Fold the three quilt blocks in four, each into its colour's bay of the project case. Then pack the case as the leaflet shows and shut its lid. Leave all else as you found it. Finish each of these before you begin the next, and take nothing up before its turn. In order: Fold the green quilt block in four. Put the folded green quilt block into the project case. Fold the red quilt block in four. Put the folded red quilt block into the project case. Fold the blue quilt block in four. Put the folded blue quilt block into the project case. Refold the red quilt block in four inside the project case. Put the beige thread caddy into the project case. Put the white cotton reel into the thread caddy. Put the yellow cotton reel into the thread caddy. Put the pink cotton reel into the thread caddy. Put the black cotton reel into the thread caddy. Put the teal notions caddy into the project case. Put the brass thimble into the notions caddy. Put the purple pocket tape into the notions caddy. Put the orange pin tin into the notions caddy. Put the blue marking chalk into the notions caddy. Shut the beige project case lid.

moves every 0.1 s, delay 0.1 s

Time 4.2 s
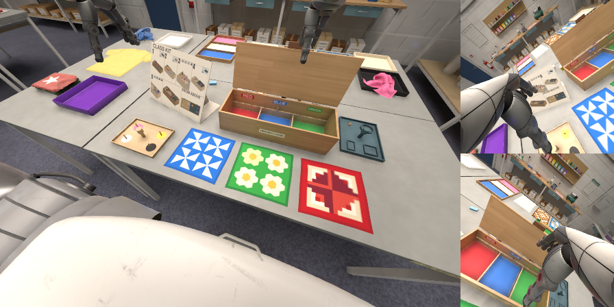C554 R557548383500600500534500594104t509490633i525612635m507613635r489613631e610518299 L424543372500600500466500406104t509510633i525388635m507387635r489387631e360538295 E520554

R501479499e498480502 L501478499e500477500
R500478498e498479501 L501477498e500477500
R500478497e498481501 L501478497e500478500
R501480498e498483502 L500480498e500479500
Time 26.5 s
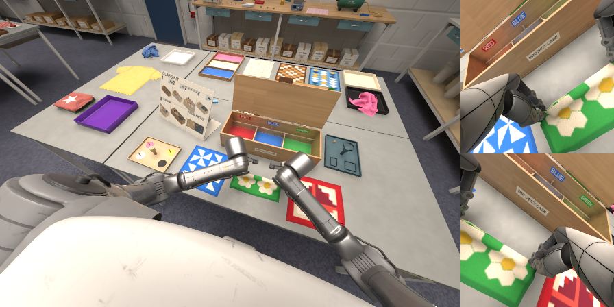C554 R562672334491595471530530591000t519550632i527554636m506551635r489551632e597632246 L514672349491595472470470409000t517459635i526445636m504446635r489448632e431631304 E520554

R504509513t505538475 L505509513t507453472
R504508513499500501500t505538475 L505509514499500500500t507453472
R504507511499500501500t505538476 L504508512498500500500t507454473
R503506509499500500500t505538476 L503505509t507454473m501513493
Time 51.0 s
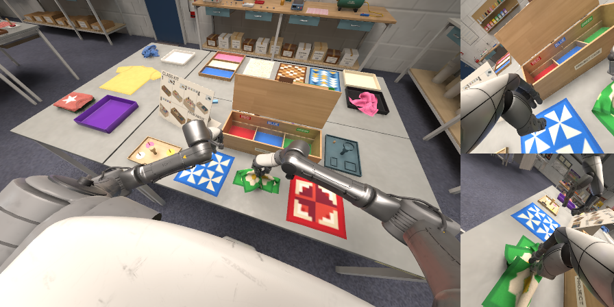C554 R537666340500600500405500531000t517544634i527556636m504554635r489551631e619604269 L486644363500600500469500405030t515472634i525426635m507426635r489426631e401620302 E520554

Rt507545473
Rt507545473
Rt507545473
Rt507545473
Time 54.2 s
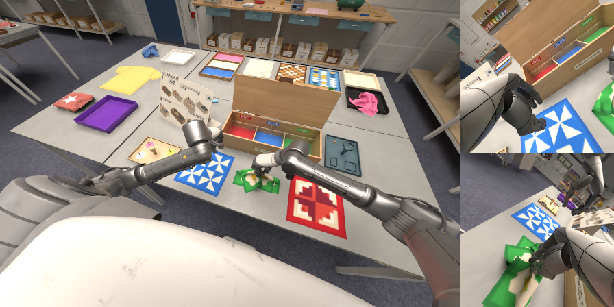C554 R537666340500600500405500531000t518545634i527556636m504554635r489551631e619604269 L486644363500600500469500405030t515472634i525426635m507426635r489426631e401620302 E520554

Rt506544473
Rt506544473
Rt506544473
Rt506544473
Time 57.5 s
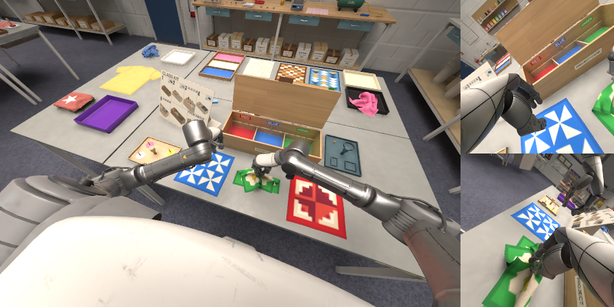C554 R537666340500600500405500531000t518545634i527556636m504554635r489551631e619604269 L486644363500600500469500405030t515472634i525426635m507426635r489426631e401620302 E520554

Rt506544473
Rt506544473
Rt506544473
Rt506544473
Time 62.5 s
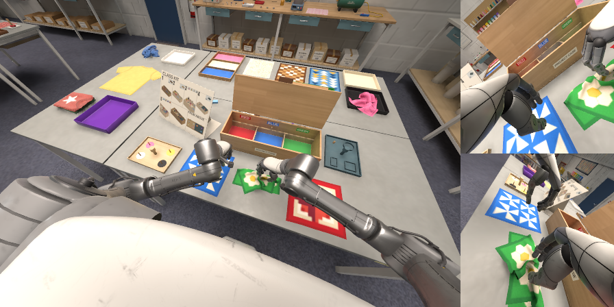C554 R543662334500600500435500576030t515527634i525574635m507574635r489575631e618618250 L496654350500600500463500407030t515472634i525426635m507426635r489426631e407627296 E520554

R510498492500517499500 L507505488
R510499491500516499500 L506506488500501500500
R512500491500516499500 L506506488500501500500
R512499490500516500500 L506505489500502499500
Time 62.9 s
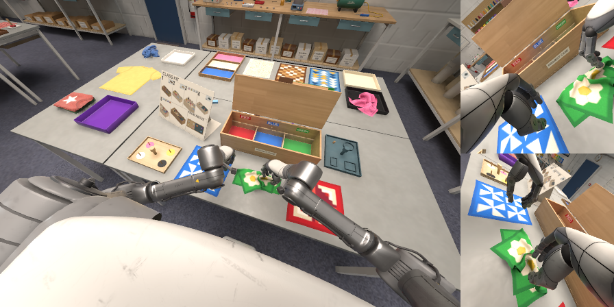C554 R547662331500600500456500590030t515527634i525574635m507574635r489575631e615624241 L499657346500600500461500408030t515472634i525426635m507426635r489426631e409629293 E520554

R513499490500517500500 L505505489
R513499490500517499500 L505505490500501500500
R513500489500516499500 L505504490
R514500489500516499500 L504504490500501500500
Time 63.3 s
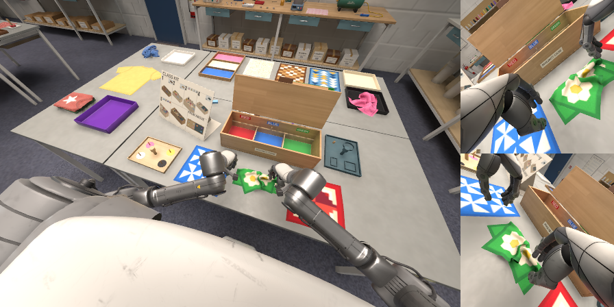C554 R553661327499600500479500598030t515527634i525574635m507574635r489575631e611629233 L501660342500600500459500409030t515472634i525426635m507426635r489426631e410631291 E520554

R513500490500513499500 L503503491
R509500493500510499500 L502502493500501500500
R505499496
L500500498
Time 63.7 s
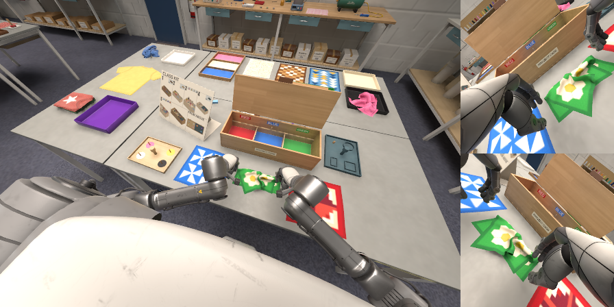C554 R558661323500600500499500600030t515527634i525574635m507574635r489575631e607632227 L503662338500600500458500409030t515472634i525426635m507426635r489426631e410632289 E520554

hold
hold
R500502501500502500500t500501500i500499500m500499500r500499500 L502502500t500499500i500501500m500501500r500501500
R501506503500504500500t500502500 L504505501500499500500t500497500i499502500
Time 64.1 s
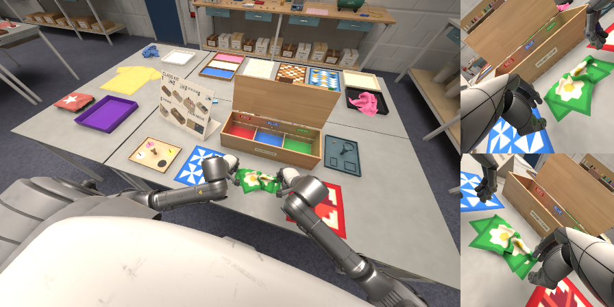C554 R559661323500600499500501600030t515527634i525574635m507574635r489575631e607632226 L503662338500600500458500409030t515472634i525426635m507426635r489426631e410632289 E520554

R503509504500506500500t500508499i500495499m500497499 L506508502500498500500t500492498i499505499m500502499
R503510505500507500500t500499500i500499500m500499500 L507510502500498500500t500499500i500501500m500501500e508503502
R503511505501507500500t500498500i500501500 L508511502501498500500t500502501i500499500m500500501e508503502
R503512504501507500500t499497501m500501501 L507511501501498500500t499504501
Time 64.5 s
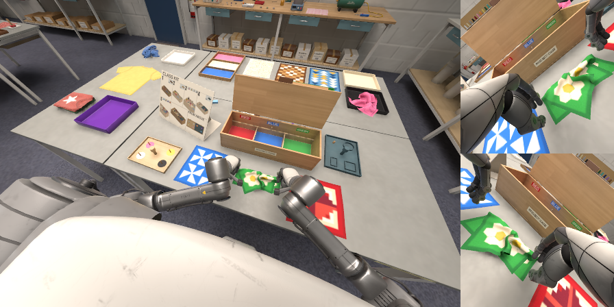C554 R560665325500600499509501600023t516532633i525570635m507571635r489574631e604634227 L505665339500600499460499408022t516467633i524430635m506428635r489427631e413633289 E520554

R502512503500507500500m500501500 L505512501500498500500i500499500
R502511502500507499500 L504512501500497500500m500500499
R502512501500507499500e492504500 L504512501
R501512501501507500500e492504500 L503512500500498500500
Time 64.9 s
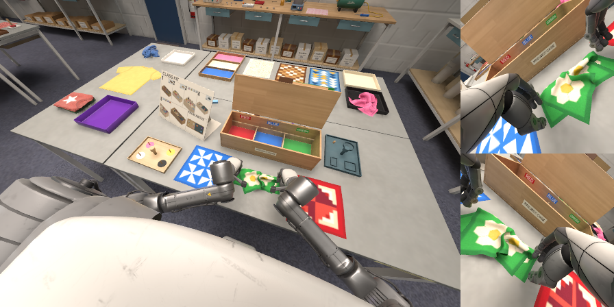C554 R561670327500600499519501598028t515529634i525573635m507573635r489574631e599636226 L508670340500600500463500407028t515471634i525428635m507428636r489427631e416635288 E520554

R500512501501506500500 L501512500500498499500
R500512500500504500500 L500512499
R500512499500502500500 L500512499
R500513499 L500513499
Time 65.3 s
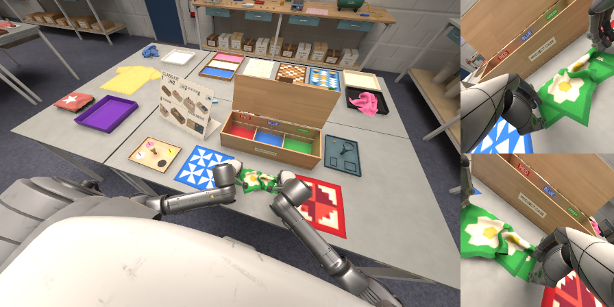C554 R561676328500600500527500596028t515529634i525573635m507573635r489574631e596637225 L509676340500600500465500406028t515471634i525428635m506428635r489427631e417636286 E520554

R500511499 L500510499
R500508499 L500507499
L500503499
hold
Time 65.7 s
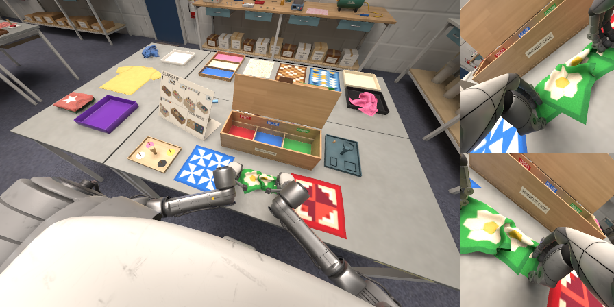C554 R562680328500600500528500596028t515529634i525573635m507573635r489574631e595638224 L509681340501600500465500406028t515471634i525428635m506428635r489427631e418636284 E520554

hold
Rt500502500i500499500m500498500r500498500 Lt500499500m500501500r500502500
Rt501505500i500496500m500495500r500495500 Lt501496500i500504500m500504500r500505500
Rr500495500 Lr500505500
Rt501505500i500496500m500495500r500495500 Lt501496500i500504500m500504500r500505500
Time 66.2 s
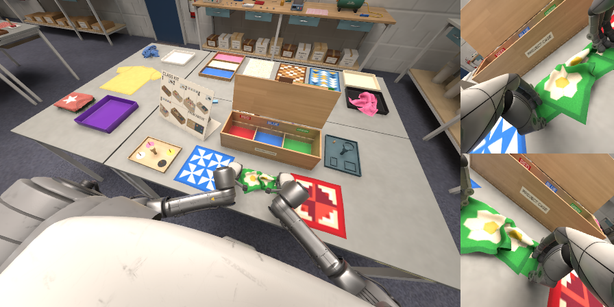C554 R562680328500600499528501596025t515530634i525571635m507571635r489571631e595638225 L509681340501600500465500406026t515470634i525428635m506429635r489429631e418636285 E520554

Rt501505500i500496500m500495500r500495500 Lt501497500i500504500m500504500r500505500
Rt501505500i500496500m500495500r500495500 Lt501497500i500504500m500504500r500505500
Rt501506500i500496500m500495500r500495500 Lt501496500i500504500m500504500r500505500
Rt501506500i500495500m500495500r500495500 Li500504500m500504500r500505500
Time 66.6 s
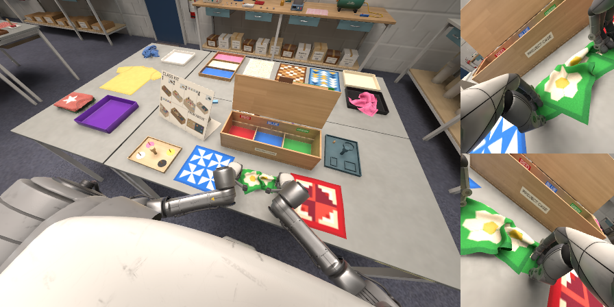C554 R562680328500600499528501596014t516535635i525566635m507564635r489565631e595638225 L509681340501600500465500406016t516466634i525434635m506434635r489436631e418636285 E520554

Rt501506500i500495500m500495500r500495500 Lt501496500i500504500m500504500r500505500
Rt501506500i500495500m500495500r500494500 L499501500500499501500t501496500i500505500m500505500r500505500
Rt501506500i500495500m500495500r500494500 Lt501496500i500505500m500505500r500506500
Rt501507500i500495500m500495500r500494500 Lt501496500i500505500m500505500r500506500
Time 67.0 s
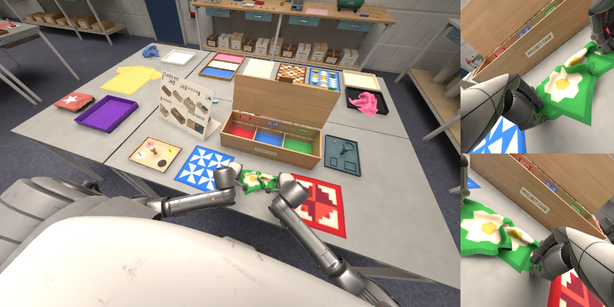C554 R562680328500600499528501596002t517541635i525560635m507558635r489558632e595638225 L509681341501600500466500406007t516462634i525438635m506439635r489442632e418636285 E520554

Rt501507500i500495500m500495500r500495500 Lt501496500i500505500m500505500r500505500
Rt501506499i500494499 Lt501496500i500505500m500505500
Rt502513496i498494498m499496498 Lt501496500i500505499m500505500
Rt504531487i496484493m499491495 Lt501496500i500505499
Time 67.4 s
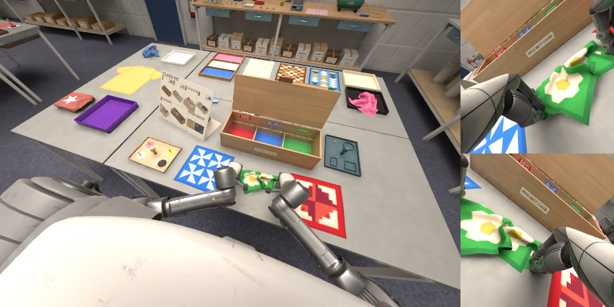C554 R562680328500600500528500596000t517545636i526555636m507553636r489551632e595638225 L509680341500600500466500406000t517458634i525444636m507446635r489448632e418636285 E520554

Rt506546475i493476488m499487492 Lt501495500
R500502499t507548471i492474486m499486492 Lt501494500
Rt506543473i489475487 L500502499i499502499
Rt505539474i490472485 L500502499t502480492i496512495m499506497
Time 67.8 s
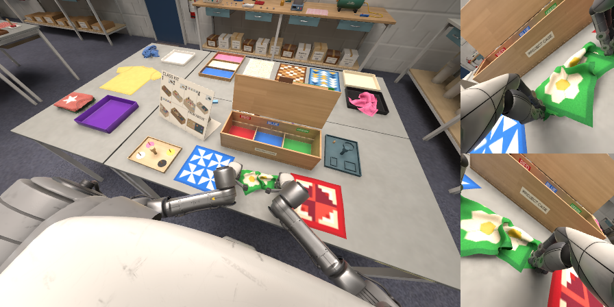C554 R562680328500600500528500596000t519556633i528556636m505542630r489551632e595638225 L509680341500600500466500406000t517456635i526446636m507448636r489449632e418636285 E520554

Rt505539474m500498499 Lt505463481i493521490m499511494
Rt505539475 Lt507452470i492527485m499514491
Rt505539475 Lt507453471
Rt505539475 Lt507455472
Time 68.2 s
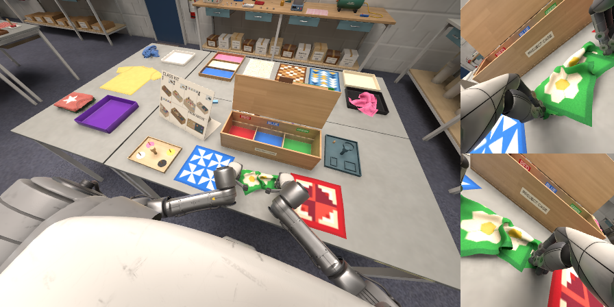C554 R561680328500600500528500596000t520557633i528557637m505540629r489551632e595638225 L509681341500600500466500406000t518452634i526447635m506451634r489449632e418637285 E520554

Rt505539475 Lt506459473m500505498
Rt505539474 Lt506459473m500502499
Rt505539474 Lt506459473
Rt505539475 Lt506459473
Rt505538475 Lt506459473
Rt505539475 Lt506459473
Rt505539475 Lt506459473
Rt505539475 Lt506460473
Rt505539474 Lt506460473
Rt505538474 Lt506460473
Rt505538474 Lt506460474
Rt505538475 Lt506460474
Rt505538475 Lt506460474
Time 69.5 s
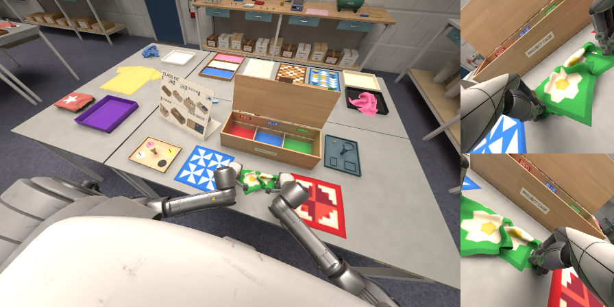C554 R561680328500600500528500596000t520557632i528558637m505539629r489551632e595638225 L509681341500600500466500406000t519448633i527445636m505460629r489449632e418637285 E520554

Rt505538475 Lt506460474
Rt505538475 Lt506460474
Rt505538475 Lt506460474
Rt505538475 Lt506460474
Rt505538475 Lt506460474
Rt505538475 Lt506460474
Rt505538475 Lt506460474
Rt505538475 Lt506460474
Rt505538475 Lt506460474
Rt505538475 Lt506460474
Rt505538475 Lt506460474
Rt505538475 Lt506460474
Rt505538475 Lt506460474
Rt505538475 Lt506460474
Rt505538475 Lt506460474
Rt505538475 Lt506460474
R501502500t505538475 Lt506460474
R501499500t505538475 L500498500t506460474
R501495499498501500500t505538475 L500494500499500501500t506460474
R501490499t505538475 L500489501498500501500t506460474
R500486499498500500500t505538475 L500486501498501501500t506460474e500496510
R500485498498499500500t505538475 L500485500498501501500t506460474e501496511
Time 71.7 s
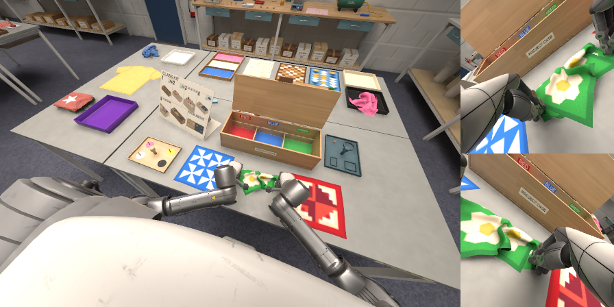C554 R562678327499600498529502596000t520558632i528558637m505539629r489551632e595638225 L509678340499600498466498406000t519448633i527445636m505460629r489449632e419636285 E520554

R500486498497500500500t505538475 L500486500498500501500t506460474e502497509
R501486499497500501500t498490503i496496499m501515507r500504500 L500486501498499501500t506461474
R501486500498500501500t498488502 L500486501498500501500t499506501i498501499m501486506r500496500
R500486499498500501500 L501486501498500501500
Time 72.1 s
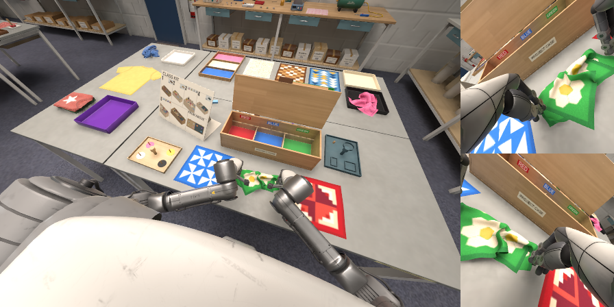C554 R562673327499600495528505596000t520556633i528559637m505542630r489552632e596637228 L509673341498600495466495406000t519448633i527444636m505460629r489449632e419635289 E520554

R500486498498500500500 L500487501498500501500t499505501m501488505
R500488498498500500500t499500500i499495498m500505502 L500489500498500500500t502479490i495516493m500499500
R500492499t501512495i497488495m500502500e504498507 L500492500t504467482i494523489m500503498
Rt501515494i497487494m500501500 L500495500t504466481i494524488m500504498
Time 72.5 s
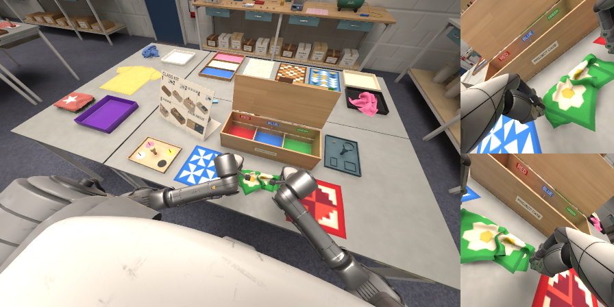C554 R562667327498600492528508596000t518549633i526558637m506549633r489555632e596637230 L509668341498600492466492406000t519450633i526442636m506452632r489445632e421635292 E520554

R500498499t502518492i496484494m500499500 Lt504470483
R500499499t502524488i495480491m500498499 Lt502481490i495518492m500499500
Rt501517492i495484493m500499500 L500500499t501487494i496515494m500498501
Rt500510496i497487495m500502501 Lt502481491i496519492m500499501
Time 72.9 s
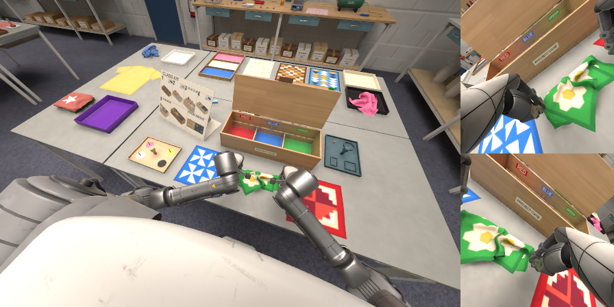C554 R562666327498600492528509596000t519552633i525559637m506548632r489555632e597636231 L509666342498600492466492406000t519447632i525441637m506453631r489445632e421635292 E520554

Rt501514494i499483494m500501501 Lt503473485i497524489m500502499
Rt501514493 Lt502477489i496521491m500501500
Rt501511495i497486494m500501500 Lt502479489i498521491
Rt500507497i496489496m500502501 Lt501486494i496516494m500498501
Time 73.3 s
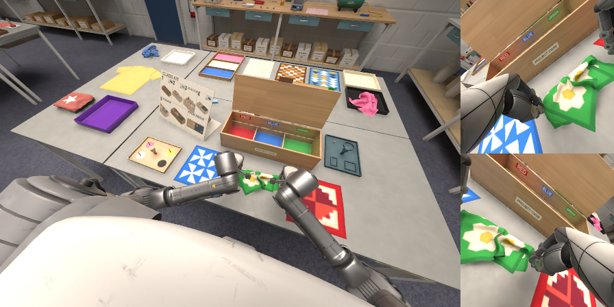C554 R562666327498600492528509596000t519552633i527558637m506549633r489555632e597636231 L509666342498600492466492406000t519447632i526441637m506453631r489445632e421635292 E520554

Rt501515493i495485494m501500500 Lt500491496i494511496m500497502
Rt502521490i494482492m500498499 Lt500489495i493512495m500498501
Rt501516492i495484493m500499499 Lt501489495
Rt501514494i497484494m500501500 Lt501488494i496515494
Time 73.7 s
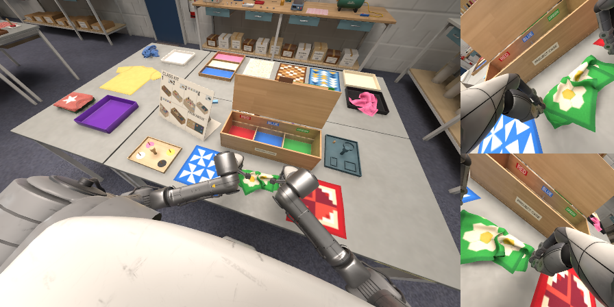C554 R562666327498600492528509596000t519552632i525559637m506549632r489555632e597636231 L509666342498600492466492406000t519447632i527441637m506452632r489445632e421635292 E520554

Rt502520490i497479491m500499499 Lt501484492i496518493m500500501
Rt502521489m500498499 Lt501482491i495518492m500501500
Rt502520490 Lt502481491i494519492
Rt503525487i501475489m500497499 Lt501484493i496517493m500499500
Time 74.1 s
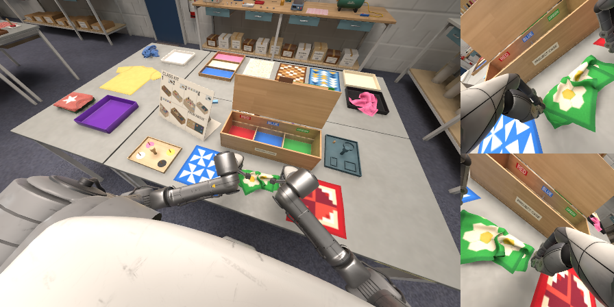C554 R562666327498600492528509596000t519553632i520561637m506549632r489555632e597636231 L509666342498600492466492406000t519447632i526441637m506452632r489445632e421635292 E520554

Rt503525486m500498499 Lt501483492i498520492m500499500
Rt502522489i501477491m500499500 Lt501486494i498518494
Rt502519491i498480492 Lt501486493i495517493
Rt502520490i500478491 Lt500489495i494514494m500499501
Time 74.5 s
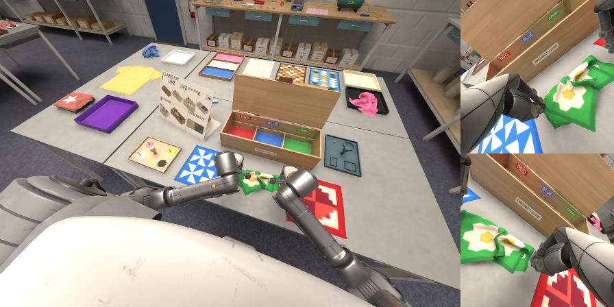C554 R562666327498600492528509596000t519553632i522561637m506548632r489555632e597636231 L509666342497600492466492406000t519446632i528442637m506452632r489445632e421635292 E520554

Rt501516492i502480492m500501500 Lt500491496i496513495m500498502
Rt500510496i496486495m500502501 Lt501486493i496516493m500499500
Rt501514493i492487494m500500499 Lt501487494i496516494m500499500
Rt502519491i494482492m500498499 Lt501485493i495517493m500499500
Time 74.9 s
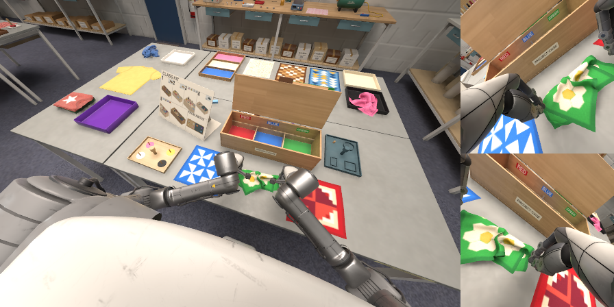C554 R562666327498600492528509596000t519554632i527558637m506549632r489555632e597636231 L509666342498600492466492406000t519447632i527441637m506452632r489445632e421635292 E520554

Rt502518491 Lt502478488i494521490m500502499
Rt502523488i496477490m500497499 Lt502479489i495521491
Rt502519490i497479491m500498499 Lt502478488i495522490
Rt501518492i497480492m500499500 Lt502476487i494523490m500502500
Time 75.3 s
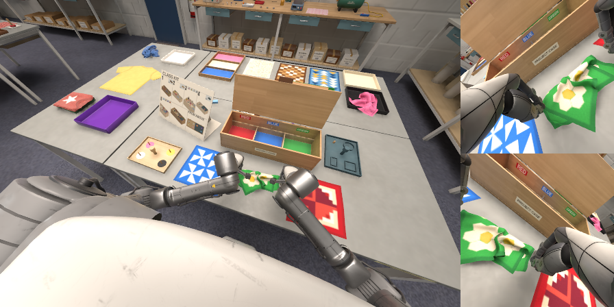C554 R562666327498600492528509596000t519554632i524561637m506549632r489555632e597636231 L509666342498600492466492406000t519446632i525440637m506452631r489445632e421635292 E520554

Rt501515493i496482493m499500500 Lt503475486i497525489m500502499
Rt501512494i495485494 Lt502479489i497523490m500501500
Rt500510495i497484494m500501500 Lt501487494i495517493m500499501
Rt501515493i494483493m500499500 Lt501485492i496519492m500499500
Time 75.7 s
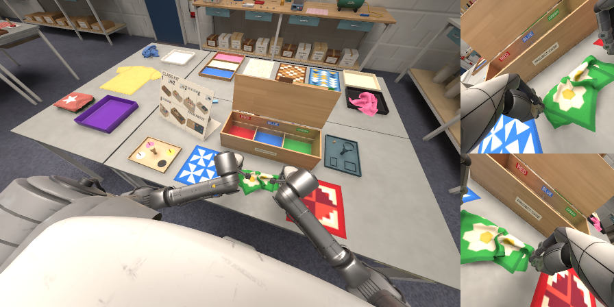C554 R562666327498600492528509596000t519554632i528559637m506549632r489555632e597636231 L509666342498600492466492406000t519446632i524439637m506452632r489445632e421635292 E520554

Rt502520489i493480491m500498499 Lt501486493m500499500
Rt502520489i495479491 Lt501484492
Rt502521489i498477490m500498499 Lt503475486i494525489m500503499
Rt504530482i502471487m500496498 Lt503475486
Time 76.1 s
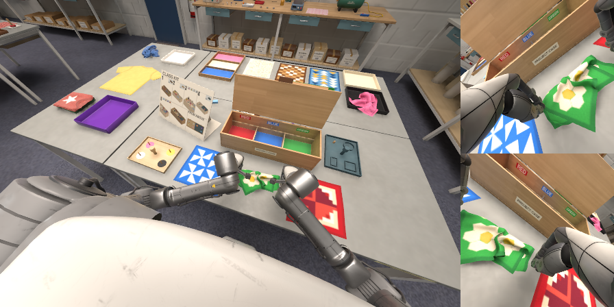C554 R562666327498600492528509596000t519553632i517562637m506547631r489555632e597636231 L509666342498600492466492406000t519446632i526440637m506452631r489445632e421635292 E520554

Rt504530482 Lt502479488i494522490m500502499
Rt502522488i496476489m500499499 Lt500488495i495516494m500498501
Rt501518491i495478491m500501500 Lt501488494i493515494
Rt502519490m499500500 Lt501485493i492515494m500500501
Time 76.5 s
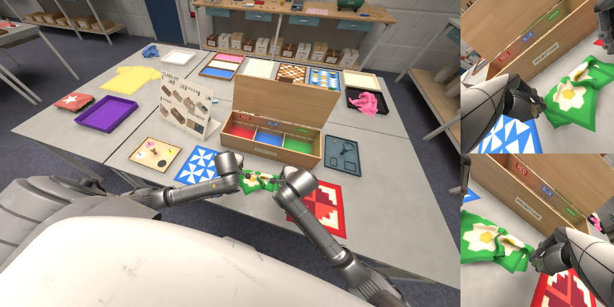C554 R562666327498600492528509596000t520555631i528559637m506547631r489555632e597636231 L509666342498600492466492406000t519445632i529442636m506452632r489445632e421635292 E520554

Rt502522488i492478490m500498499 Lt501488495i494515494m500499501
Rt502521489i492479491 Lt500490496m500498501
Rt502520489m500499500 Lt500496498i497512495m500497501
Rt501516492i495480492m500501501 Lt500496498i497512496m500497502
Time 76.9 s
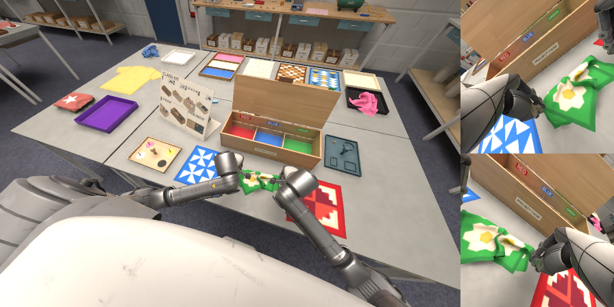C554 R562666327498600492528509596000t520555631i527560637m506547631r489555632e597636231 L509666342498600492466492406000t519446632i526440637m506452632r489445632e421635292 E520554

Rt501513494i495481493 Lt500489495i496516494m500499501
Rt501513494i494483493 Lt501482491i494519492m500501499
Rt500509496i494486495m500502501 Lt501488494i495516493m500499500
Rt500507497i496486495m500503502 Lt501487494
